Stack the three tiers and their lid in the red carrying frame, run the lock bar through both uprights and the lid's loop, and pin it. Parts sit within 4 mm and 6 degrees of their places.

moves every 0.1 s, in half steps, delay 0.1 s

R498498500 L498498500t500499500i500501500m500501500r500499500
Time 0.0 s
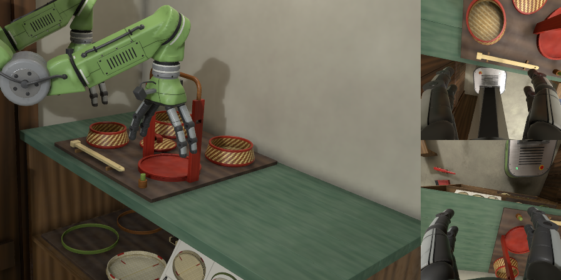C520 R479609543501600500419501559126t518426647i518574647m482574647r482426647e410573526 L417609628501600499580498440126t518574647i518426647m482426647r482574647e352573597

R498500502502494500500 L489498529512496503500t500494500i500506500m500506500r500494500
R503504508502482500500 L478496575533490509500t500488500i500512500m500512500r500488500e498494502
R508510515506464499500 L469492610549484511500t500489500i500511500m500511500r500488500e498494504
R511516525508446501500 L465482626555484510500t500491500i500511500m500511500r500489500
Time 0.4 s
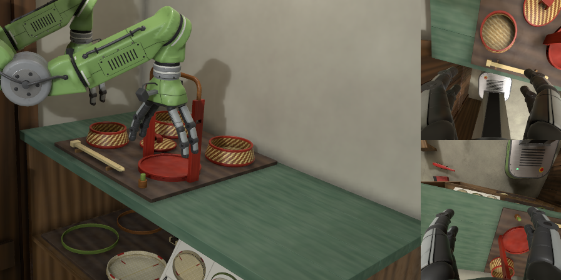C520 R480609545501600501415500552126t518426647i518574647m482574647r482426647e410574526 L415608638497599513582510444113t518565647i518435647m482435647r482565647e352573598

R513522531510434501500 L466468634561484510500t500494500i500511500m500511500r500489500
R514522533512428501500 L470452636565486507500t500495500i500511500m500511500r500489500
R514524533512428501500 L476438633567490507500t500495500i500511500m500511500r500489500
R516522533512428499500 L479424627569492505500t500493500i500511500m500511500r500489500
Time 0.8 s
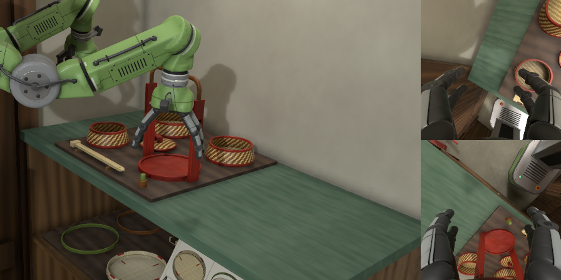C520 R483614551497600508400496507126t518426647i518574647m482574647r482426647e414575527 L408601667488585551586535463092t518556647i518448647m482448647r482551647e352574600

R516522533512428499500 L486410616571496503500t500492500i500511500m500511500r500489500
R516522533514428501500 L491398608572500500500t500492500i500511500m500511500r500488500
R516522533512428501500 L500388597572506500500t500491500i500512500m500512500r500488500
R516522533512430499500 L511386585572510500500t500491500i500512500m500512500r500488500
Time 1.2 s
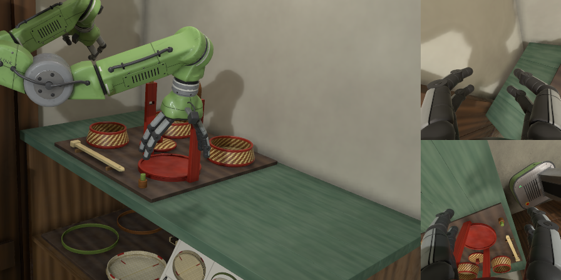C520 R487620558490599514410497456126t518426647i518574647m482574647r482426647e420574529 L406582692485552584586549486069t518547647i518461647m482461647r482538647e354577602

R513518527510442499500 L525384570568518501500t500491500i500512500m500512500r500488500
R508512519508458499500 L538380558566524501500t500489500i500513500m500513500r500487500
R503506510506476499500 L551382541564530501500t500488500i500506500m500506500r500494500
L563386524561536504500t500488500i500506500m500506500r500495500
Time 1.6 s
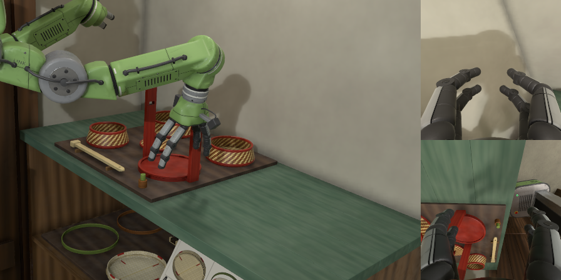C520 R490623563484598515433500426126t518426647i518574647m482574647r482426647e426572532 L413557706496508600585553499042t518534647i518476647m482476647r482523647e355579604

L573400506555542506500t500491499i500502499m500502499
L582416491549548509500t500492497i500515495m500515495r500485495
L590440478542552514500t500497500i500501500m500501500r500499500
L595458470536554518500t500496499i500504499m500504499r500495498
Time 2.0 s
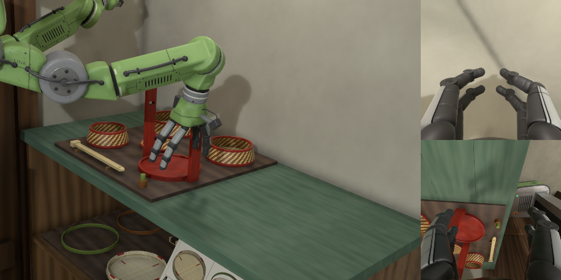C520 R490624563484598515434501425126t518426647i518574647m482574647r482426647e427573532 L430536707525474593581558495021t518522645i518485645m482485645r482515645e355580607

L599484463529556523500t500489497i500513495m500513495r500488495
L600506455521558528500t500501501i500498501m500497501r500503501
L588526455513554531500t500502502i500493503r500508503
L570540456505548532500i500489504m500489504
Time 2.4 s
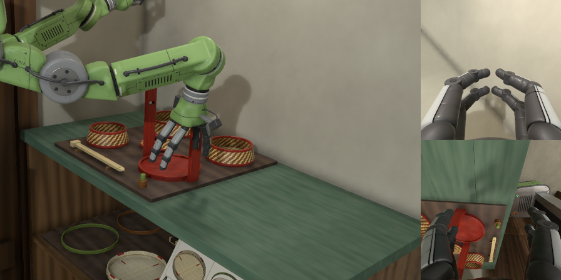C520 R490624563484598515434501425126t518426647i518574647m482574647r482426647e427573532 L452535699562467571565573478013t518518645i518488644m482488644r482512644e355579609

L556550460501542532500r500505501
L548568461496540535500i500498500
L544588461492540541500
L532608458487538548500e501434514
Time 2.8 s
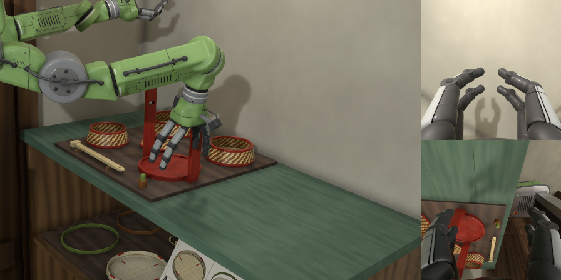C520 R490624563484598515434501425126t518426647i518574647m482574647r482426647e427573532 L465547690585484550538585463023t518520647i518480647m482480647r482520646e352561609

L518620460482536554500e502476516
L494640466476530561500e499496514
L471640471475524563500e499498514
L449640477475516563500
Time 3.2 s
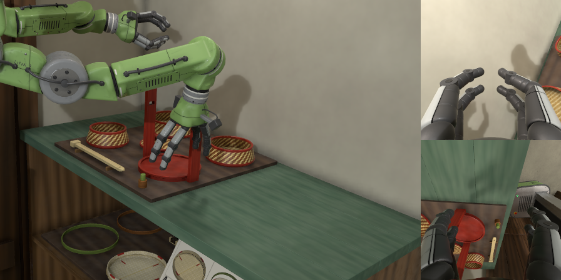C520 R490624563484598515434501425126t518426647i518574647m482574647r482426647e427573532 L468574682593523529495585448024t518520647i518480647m482480647r482520646e352554611

L436632483475510565500
L420620488477504565500
R498498500 L405614492477500565500
L393602495479496565500
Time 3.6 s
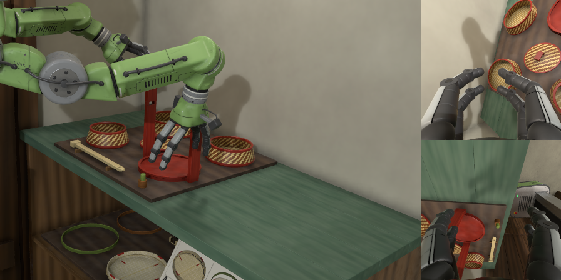C520 R490624563484598515434501425126t518426647i518574647m482574647r482426647e427573532 L453602678574565517458565436024t518520647i518480647m482480647r482520646e351554613

L385592498481492564500
L378576503484488562500
L372562506488488560500
L374546505490486557500
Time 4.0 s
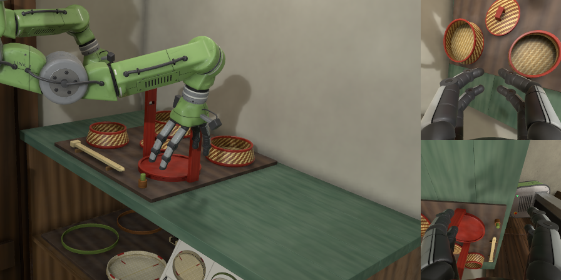C520 R490624563484598515434501425126t518426647i518574647m482574647r482426647e427573532 L428621678539592510441533427024t518520647i518480647m482480647r482520646e351554615

L378536505492484557500
L414520503494488541500
L462508500
L494500497499500506500
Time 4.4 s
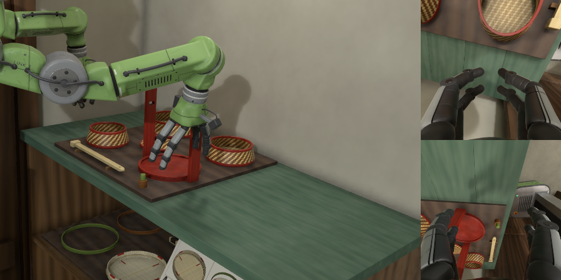C520 R490624563484598515434501425126t518426647i518574647m482574647r482426647e427573532 L406627679507599508441510420024t518520647i518480647m482480647r482520646e350555617

hold
L500498498
hold
hold
hold
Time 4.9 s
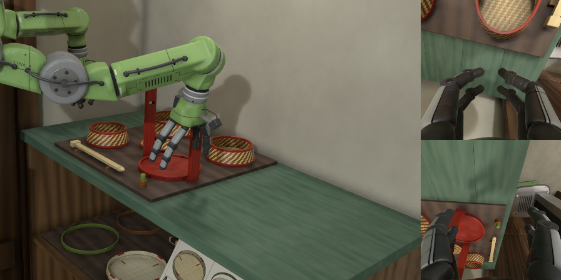C520 R490624563484598515434501425126t518426647i518574647m482574647r482426647e427573532 L406628679505600507440509420024t518520647i518480647m482480647r482520646e351555617

R496496498 L498498498
hold
L496498498
hold
hold
